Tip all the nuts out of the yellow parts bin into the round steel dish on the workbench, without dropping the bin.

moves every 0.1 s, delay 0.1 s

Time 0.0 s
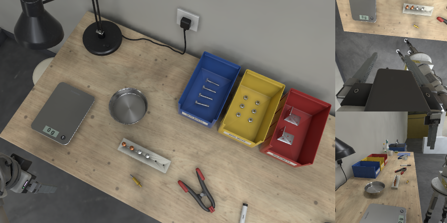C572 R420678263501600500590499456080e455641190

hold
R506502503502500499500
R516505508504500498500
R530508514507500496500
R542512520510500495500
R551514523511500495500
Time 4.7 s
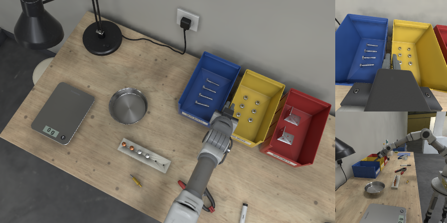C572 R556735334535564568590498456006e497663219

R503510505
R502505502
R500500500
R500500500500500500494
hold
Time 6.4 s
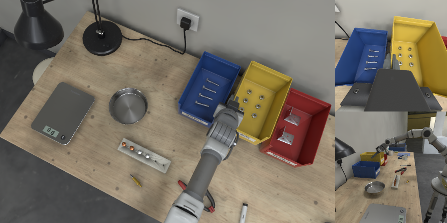C572 R557718335534565568590499455003e495661217

R486442492501499501500
R481443490500498503500
R474447489500497506500
R468451488500496510500
R460457487499495514500
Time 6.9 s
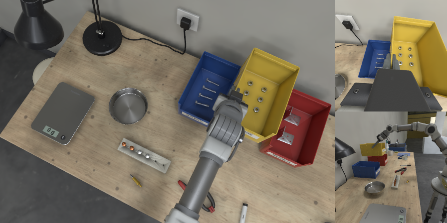C572 R549691330529567568590504457003e492654211

R453463487499494516500
R448471488498494517500
R444478489498494518500
R440485491497494519500
R438490491497495519500
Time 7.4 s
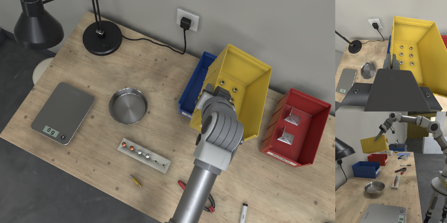C572 R527674324503574567589528464003e491651206

R437495493496495518500
R436499494496495518500
R436502495496495519500
R438506495496496519500
R439510497495496519500
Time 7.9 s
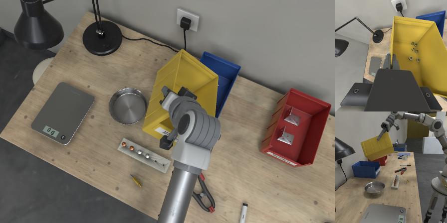C572 R496672321473574561578554468003e488648203

R439512498495496518500e490498501
R443515498494496518500
R447517498494496518500
R451520499494497519500
R454522500494497519500
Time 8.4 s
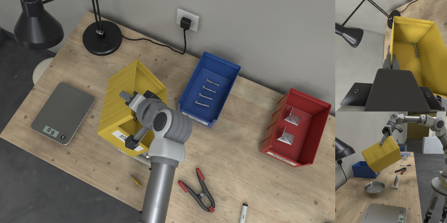C572 R467679320447567552560573467003e484647203

R459524500493497518500
R467524500493497517500
R474523500494497515500
R481520500495498513500
R486516500496498510500
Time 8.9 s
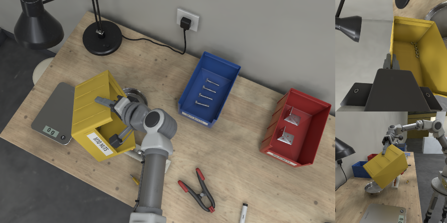C572 R447691320425551542536585461003e487651209

R491512500497499508500
R496506500
hold
hold
R500499500499500501500
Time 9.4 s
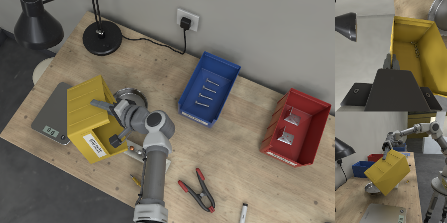C572 R444696320421546540529586458003e488653211

hold
hold
R500499499500500502500
hold
hold
